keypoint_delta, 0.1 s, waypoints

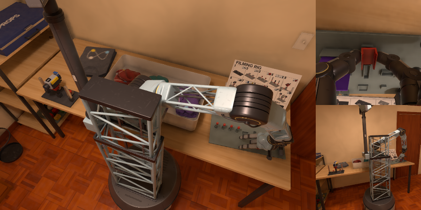R 610 1137 562, 3 96 27, -97 -3 22, 21, tips 0 -23 175, 30 99 174, 0 21 177, -30 100 174. Base. Camera 1181, 0 79 61, 100 0 0

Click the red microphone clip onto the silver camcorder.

R499494500485500503514501496t500522490i500496502m500468485r500498501 B500500501
